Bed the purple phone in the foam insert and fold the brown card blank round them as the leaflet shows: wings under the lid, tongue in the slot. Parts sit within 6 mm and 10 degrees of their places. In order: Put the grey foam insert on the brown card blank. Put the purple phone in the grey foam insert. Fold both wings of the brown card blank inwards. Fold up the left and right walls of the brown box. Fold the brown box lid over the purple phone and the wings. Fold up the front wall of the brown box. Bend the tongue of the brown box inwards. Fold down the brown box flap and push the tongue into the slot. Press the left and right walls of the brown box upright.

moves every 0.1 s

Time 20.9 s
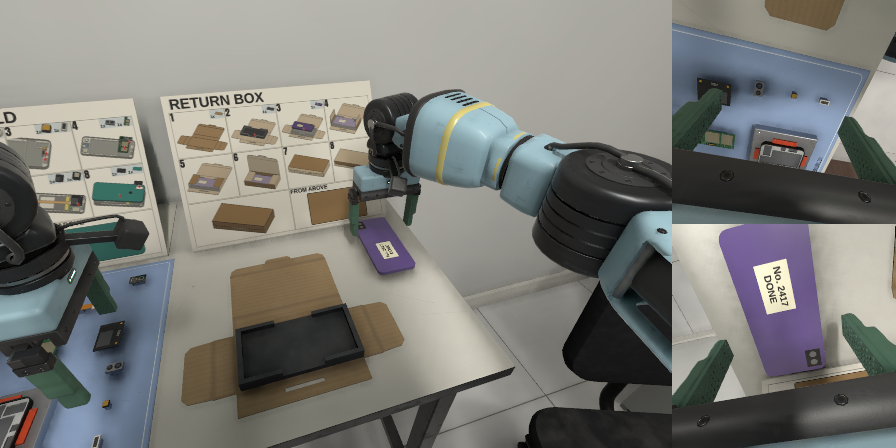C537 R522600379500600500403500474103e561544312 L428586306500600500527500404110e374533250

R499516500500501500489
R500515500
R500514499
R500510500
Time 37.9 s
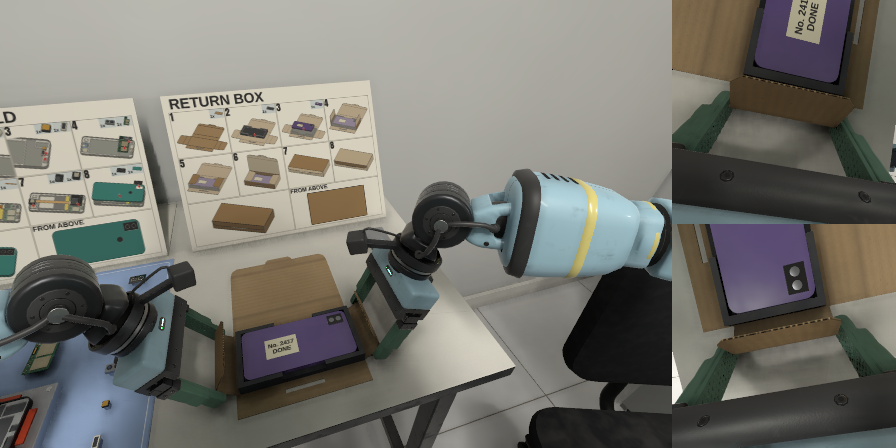C537 R511609329461591489473500596091e602552302 L458608313553584514527500404091e375558250

hold
hold
hold
R500500500501500493500 L500499500495500516500e515481522
R500499500503500487500 L501497501491500530500
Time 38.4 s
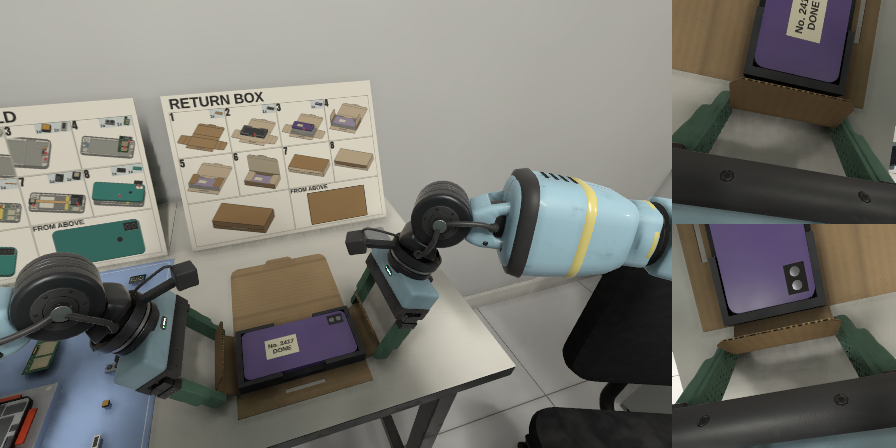C537 R511609329464593490473500596091e601551303 L458608313546588512527500404091e377555254

R499498500503500489500 L504494502493500526500
R498497499502500493500e487489506 L508492503496500515500
R495495498501500496500 L510491503
R493494497 L512491504500500502500
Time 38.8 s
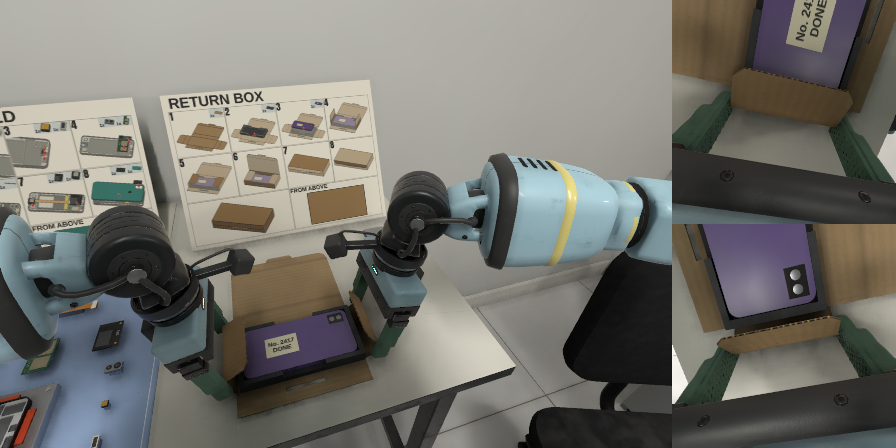C537 R510607328477597494474500596091e595546305 L460605314520598505527500404091e388546264

R491493497 L511493503
R489492497 L511493503
R486491496499499503500 L508495502500501501500
R486493496499500507500 L505498501499501505500
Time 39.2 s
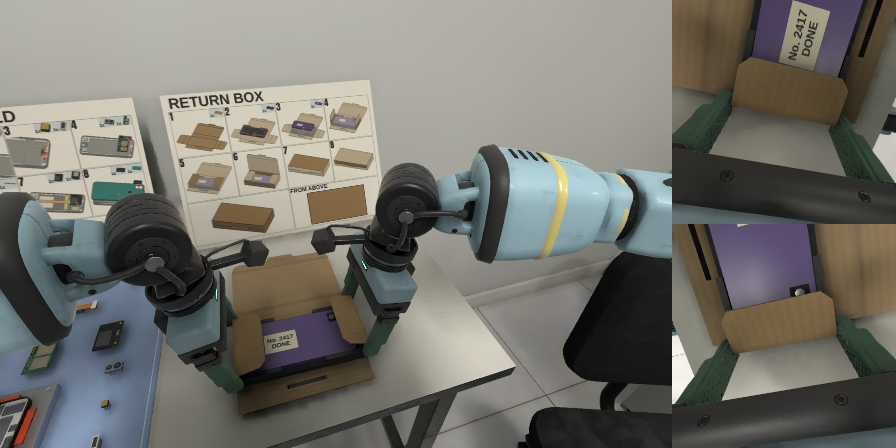C537 R507604327477597493473500596091e592545307 L463603315519598505527500404091e391545267

R491494496500500514500 L502498500500500512500
R496494496502499521500 L502496499503499518500
R498492494508497525500 L503493496509499522500
R499491492514497525500 L503491494515498523500
